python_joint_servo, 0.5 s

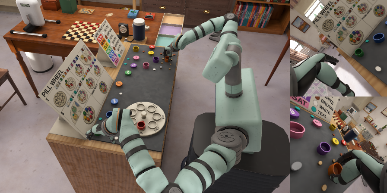R joints 71 122 -62 132 89 -83 121, 438 -467 29, 0 0 -100, 62 -79 0, 30, tips 13 19 104, 18 61 105, 3 62 105. L joints 96 82 -58 108 102 -89 75, 599 260 116, 0 0 -100, -100 5 0, 81, tips 13 10 103, 18 -89 104, 3 -89 105. Torso joints 115. Camera 325 713 881, 15 -68 -72, -98 -22 1
right.servo_j([1.240, 2.123, -1.089, 2.306, 1.558, -1.441, 2.112])
right.gripper.move(0.030)
right.move_thumb(0.013, 0.019, 0.104)
right.move_index(0.018, 0.061, 0.105)
right.move_middle(0.003, 0.062, 0.105)
left.servo_j([1.673, 1.438, -1.014, 1.889, 1.778, -1.548, 1.310])
left.gripper.move(0.081)
left.move_thumb(0.013, 0.010, 0.103)
left.move_index(0.018, -0.089, 0.104)
left.move_middle(0.003, -0.089, 0.105)
torso.move(0.115)

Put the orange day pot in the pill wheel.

right.servo_j([1.286, 2.079, -0.972, 2.308, 1.703, -1.587, 2.108])
right.gripper.move(0.015)
right.move_thumb(0.014, 0.038, 0.099)
right.move_index(0.017, 0.048, 0.102)
right.move_middle(0.004, 0.055, 0.103)
left.servo_j([1.673, 1.437, -1.014, 1.887, 1.778, -1.547, 1.310])
